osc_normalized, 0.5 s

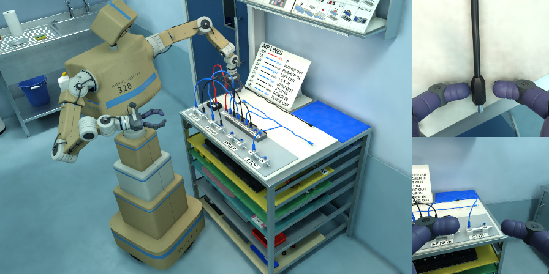R 484 -202 373, 64 76 -9, 77 -64 0, 40, tips 0 -29 130, 0 28 130. L 277 626 10, 0 0 -100, -81 -59 0, 21, tips 0 20 129, 0 -18 129. Base. Camera 1411 -1092 1157, -52 63 -58, 81 57 -10

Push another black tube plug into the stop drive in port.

[0.000, 0.000, 0.000, 0.000, 0.000, 0.000, 0.36, 0.000, 0.000, 0.000, 0.000, 0.000, 0.000, 0.000, 0.000, 0.000, 0.000, 0.000, 0.000, 0.86, 0.000, -0.054, -0.003, 0.000, 0.058, -0.001, 0.000, 0.000, 0.000]
